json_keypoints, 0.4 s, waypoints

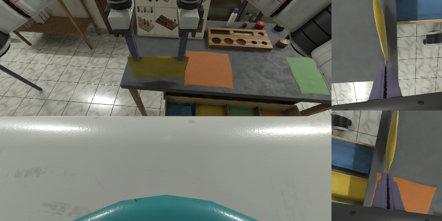R 512 -60 942, 0 0 -100, 100 0 0, 2. L 511 122 942, -1 0 -100, -100 0 1, 2. Base. Head 0 66. Camera 130 0 1262, 41 0 -91, 0 -100 0
{"right": {"points": [512.2, -59.9, 1061.9, 500.5, -59.6, 942.0, 522.8, -59.5, 941.9]}, "left": {"points": [511.4, 121.7, 1061.7, 499.6, 121.5, 941.8, 521.9, 121.6, 941.7]}, "base": [0.0, 0.0, 0.000], "head": [0.001, 1.150]}

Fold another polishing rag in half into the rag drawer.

{"right": {"points": [512.1, -59.8, 1061.9, 500.9, -59.5, 942.0, 522.3, -59.5, 941.9]}, "left": {"points": [511.4, 121.7, 1061.8, 500.1, 121.5, 941.9, 521.4, 121.6, 941.7]}, "base": [-30.2, -1.1, 0.060]}
